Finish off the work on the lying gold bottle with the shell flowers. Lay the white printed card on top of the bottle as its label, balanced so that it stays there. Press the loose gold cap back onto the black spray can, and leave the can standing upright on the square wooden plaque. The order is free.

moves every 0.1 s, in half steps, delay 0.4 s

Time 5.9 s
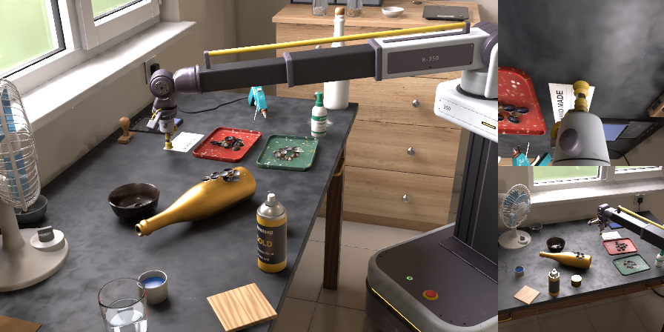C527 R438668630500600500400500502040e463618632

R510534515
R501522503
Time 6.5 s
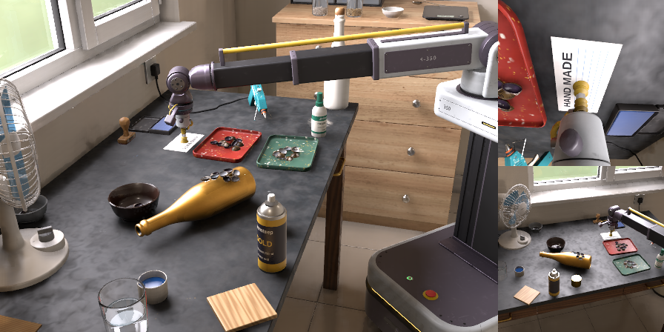C527 R446674643500600500400500501040e471623643

R500502500500500500460
hold
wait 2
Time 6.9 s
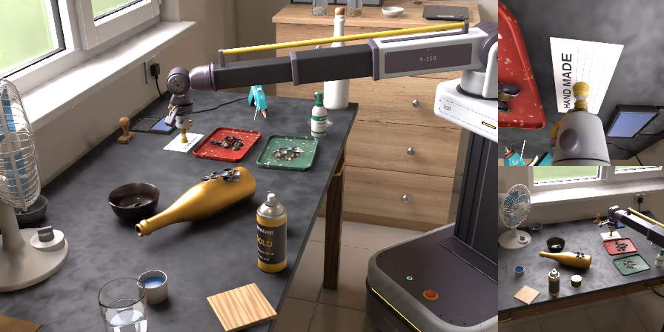C527 R446674643500600500400500501040e471623643

hold
hold
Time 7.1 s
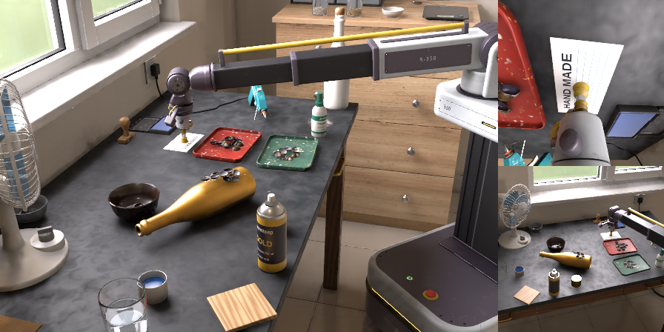C527 R446674643500600500400500501040e471623643

hold
hold
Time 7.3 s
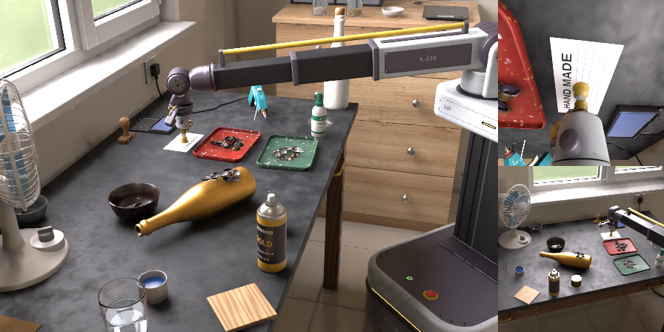C527 R446674643500600500400500501000e471623643

R501488498
R502466497
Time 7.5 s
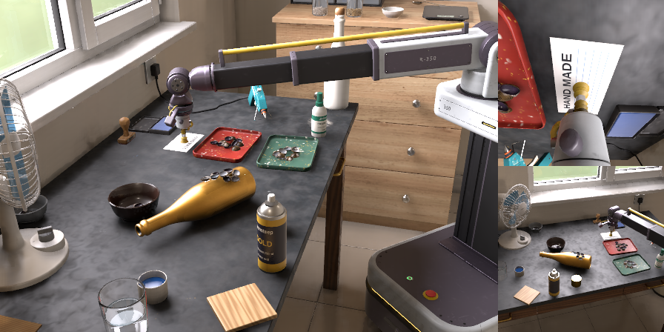C527 R446674643500600500400500501000e471623643

R507440485
R514420469499504502500
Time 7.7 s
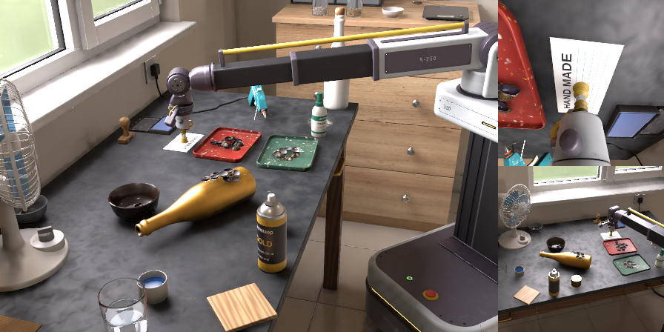C527 R446674643500600500400500501000e471623643

R524414449498508503500
R532420435495510504500
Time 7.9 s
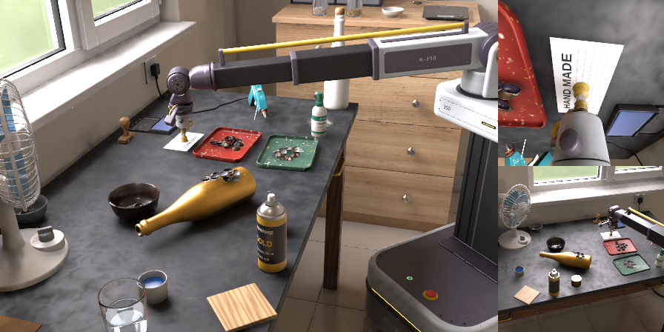C527 R446672643500600500400500501000e471623643

R537434424495514504500
R540444414494516506500
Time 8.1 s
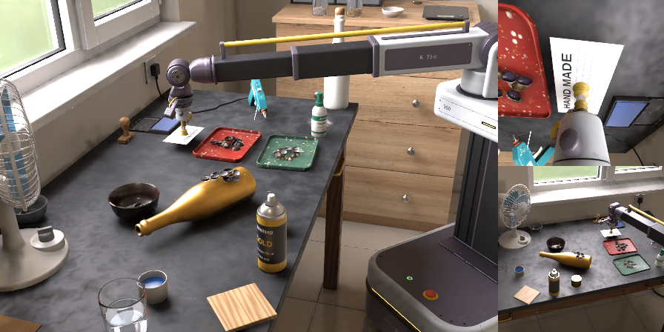C527 R447665641500600500400500502000e471617642

R543452409492518505500
R546460409492518505500
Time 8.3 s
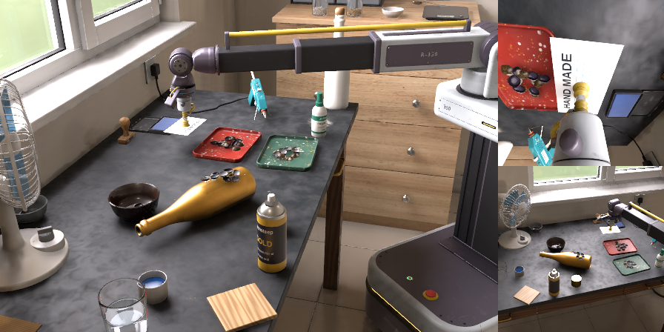C527 R450656635498600499400498505000e474609638

R545468406491518506500
R546472404491520506500
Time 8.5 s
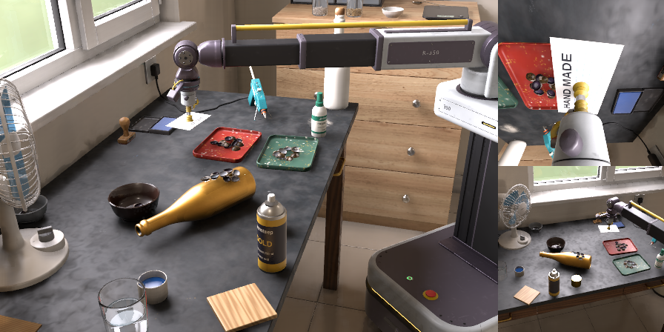C527 R454649626496600497401497511000e479603632

R545478403490520505500
R546484401491518504500
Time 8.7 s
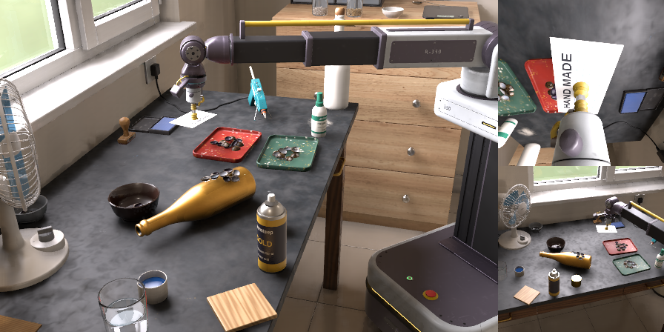C527 R458644617494600495402495517000e485598624

R547488400491518504500
R548490401492518505500
